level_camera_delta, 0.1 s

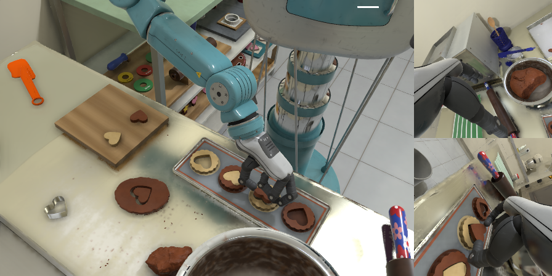R 124 620 396, -11 96 -26, 78 -7 -62, 20, tips 17 22 106, 17 71 108, 6 44 63. L 224 233 295, 0 100 0, 21 0 98, 96, tips 15 12 123, 21 -106 124, 4 -106 125. Base. Camera 640, 2 75 66, 100 -3 0

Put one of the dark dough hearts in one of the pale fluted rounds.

R502503502502500498485t500505498i501494498m500500500 L500500500
